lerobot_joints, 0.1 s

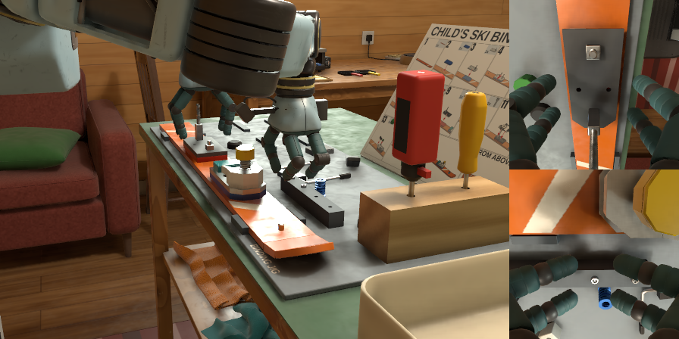R joints 71 53 -83 115 -105 89 151, 421 -211 867, 0 0 -100, 0 100 0, 27, tips 18 -20 109, 19 23 110, -19 22 109, -19 -23 110. L joints 87 41 -99 125 -99 82 -96, 354 77 890, 0 1 -100, -100 2 0, 71, tips 19 44 131, 19 -43 131, -19 -43 131, -19 43 131. Torso joints 679. Base. Camera 89 -955 1140, 32 90 -30, 94 -34 0
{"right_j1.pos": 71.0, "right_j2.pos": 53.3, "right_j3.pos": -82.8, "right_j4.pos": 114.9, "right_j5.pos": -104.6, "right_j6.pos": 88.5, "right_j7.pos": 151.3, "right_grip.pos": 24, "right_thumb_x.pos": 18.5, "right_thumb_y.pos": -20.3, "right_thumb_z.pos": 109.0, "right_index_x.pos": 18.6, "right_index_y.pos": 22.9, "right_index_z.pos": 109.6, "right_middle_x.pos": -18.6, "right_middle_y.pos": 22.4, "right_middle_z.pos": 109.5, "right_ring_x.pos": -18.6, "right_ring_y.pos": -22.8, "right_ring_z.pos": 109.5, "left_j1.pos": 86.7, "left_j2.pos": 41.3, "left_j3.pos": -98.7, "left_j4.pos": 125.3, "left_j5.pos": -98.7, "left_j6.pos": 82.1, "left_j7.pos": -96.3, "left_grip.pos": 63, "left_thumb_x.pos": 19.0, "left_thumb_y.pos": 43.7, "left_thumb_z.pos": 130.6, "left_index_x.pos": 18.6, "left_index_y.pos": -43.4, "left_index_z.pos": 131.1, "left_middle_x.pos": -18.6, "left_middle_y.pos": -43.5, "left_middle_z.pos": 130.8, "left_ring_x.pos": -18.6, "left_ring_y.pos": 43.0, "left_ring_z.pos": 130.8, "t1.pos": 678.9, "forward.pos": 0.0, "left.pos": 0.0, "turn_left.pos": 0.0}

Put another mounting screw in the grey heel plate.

{"right_j1.pos": 69.0, "right_j2.pos": 52.8, "right_j3.pos": -83.9, "right_j4.pos": 113.7, "right_j5.pos": -106.8, "right_j6.pos": 86.3, "right_j7.pos": 150.9, "right_grip.pos": 16, "right_thumb_x.pos": 18.4, "right_thumb_y.pos": -17.0, "right_thumb_z.pos": 108.9, "right_index_x.pos": 18.6, "right_index_y.pos": 17.4, "right_index_z.pos": 109.2, "right_middle_x.pos": -18.6, "right_middle_y.pos": 16.8, "right_middle_z.pos": 108.9, "right_ring_x.pos": -18.6, "right_ring_y.pos": -18.1, "right_ring_z.pos": 108.9, "left_j1.pos": 86.8, "left_j2.pos": 41.3, "left_j3.pos": -98.7, "left_j4.pos": 125.2, "left_j5.pos": -98.6, "left_j6.pos": 82.1, "left_j7.pos": -96.4, "left_grip.pos": 63, "left_thumb_x.pos": 19.0, "left_thumb_y.pos": 43.4, "left_thumb_z.pos": 130.6, "left_index_x.pos": 18.6, "left_index_y.pos": -43.0, "left_index_z.pos": 131.1, "left_middle_x.pos": -18.6, "left_middle_y.pos": -43.4, "left_middle_z.pos": 130.8, "left_ring_x.pos": -18.6, "left_ring_y.pos": 43.7, "left_ring_z.pos": 130.7, "t1.pos": 679.0, "forward.pos": 0.0, "left.pos": 0.1, "turn_left.pos": 0.0}
